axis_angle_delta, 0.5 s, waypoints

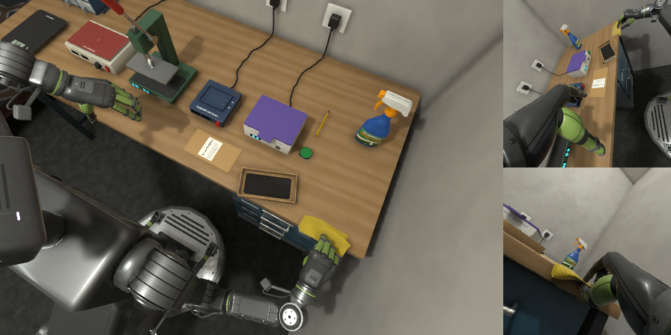R 315 -520 782, 88 -2 -47, 47 0 88, 0, tips 16 38 121, 16 55 123, 6 44 70, -10 40 62, -21 40 56. L 300 129 970, 2 -1 -100, -57 82 -2, 96, tips 15 12 123, 21 -106 124, 4 -106 125, -13 -107 122, -28 -104 102. Camera 144 -374 1545, 33 18 -93, 48 -88 0

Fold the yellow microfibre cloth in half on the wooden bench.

right position: 0.2 0.1 0.4; rotation: 0.33 0.92 0.22 0.2; thumb: 0.0 -0.2 0.2; index: 0.0 0.0 0.2; middle: 0.0 0.0 -0.4; ring: 0.0 0.1 -0.4; little: 0.0 0.1 -0.3
left position: 0.1 0.0 0.0; rotation: 0.32 0.85 0.42 0.1
